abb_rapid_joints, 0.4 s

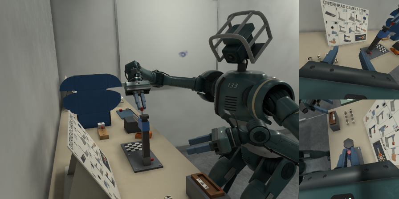R joints 97 33 -76 82 119 -74 143, 518 -34 266, 2 67 -74, 100 -3 0, 12. L joints -14 55 27 133 -102 47 -9, 442 286 194, 81 -50 -30, -53 -85 0, 65. Torso joints 296. Base. Camera 802 963 526, -30 -93 -22, -95 31 -3
T_ROB_R: MoveAbsJ [96.7,32.9,-76.2,82.5,118.6,-74.0,142.8], vmax, fine, tool0;
T_ROB_R: g_MoveTo 12.5;
T_ROB_L: MoveAbsJ [-14.5,54.9,26.5,133.3,-102.1,46.6,-8.5], vmax, fine, tool0;
T_ROB_L: g_MoveTo 65.0;
Set_torso [295.6];
Set_base [0.0,0.0,0.0];

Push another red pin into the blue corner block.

T_ROB_R: MoveAbsJ [95.4,33.3,-76.5,83.4,117.9,-72.9,142.5], vmax, fine, tool0;
T_ROB_R: g_MoveTo 0.0;
Set_base [0.0,0.1,0.0];
